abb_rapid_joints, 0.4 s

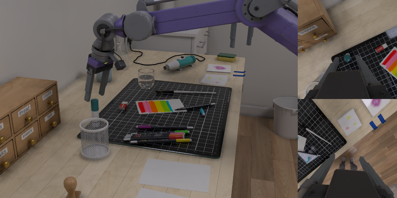R joints -23 32 92 -3 83 23, 534 55 208, 0 0 -100, 0 -100 0, 80. L joints 48 54 96 12 70 -25, 489 720 121, 25 12 -96, 42 -91 0, 56. Torso joints 290. Camera -539 1100 551, 80 -46 -38, -49 -87 1
T_ROB_R: MoveAbsJ [-22.8,31.9,92.3,-3.0,83.0,22.9], vmax, fine, tool0;
T_ROB_R: g_MoveTo 80.0;
T_ROB_L: MoveAbsJ [48.2,53.7,96.2,12.4,70.3,-25.0], vmax, fine, tool0;
T_ROB_L: g_MoveTo 56.0;
Set_torso [289.8];

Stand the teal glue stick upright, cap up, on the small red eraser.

T_ROB_L: MoveAbsJ [47.7,57.4,100.7,12.2,70.2,-24.5], vmax, fine, tool0;
